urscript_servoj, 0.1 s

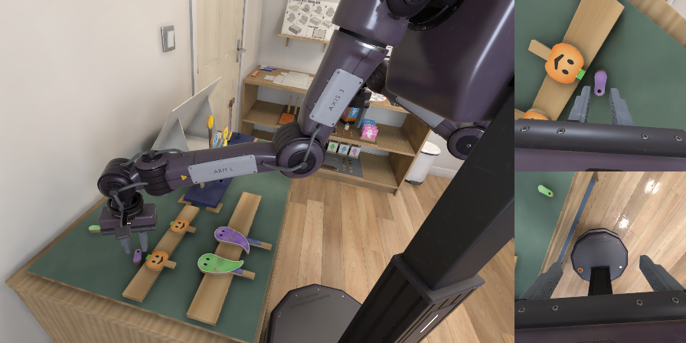R joints 0 1 -32 114 1 -114 31, 374 -36 1039, 0 0 -100, 0 -100 0, 110. L joints 4 11 75 68 5 -79 95, 178 642 836, 0 0 -100, 9 100 0, 27. Torso joints 922. Base. Camera -296 553 1383, 75 -33 -57, -33 -94 11
servoj([-0.0030, 0.0091, -0.5596, 1.9919, 0.0148, -1.9848, 0.5462]) # right
rq_move(0) # right
servoj([0.0620, 0.1892, 1.3116, 1.1856, 0.0803, -1.3813, 1.6520]) # left
rq_move(193) # left
set_torso([0.922])
set_base([0.000, 0.000, 0.0000])

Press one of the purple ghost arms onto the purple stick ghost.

servoj([0.0658, 0.1971, 1.3111, 1.1580, 0.0810, -1.3614, 1.6514]) # left
set_base([0.000, 0.000, -0.0002])
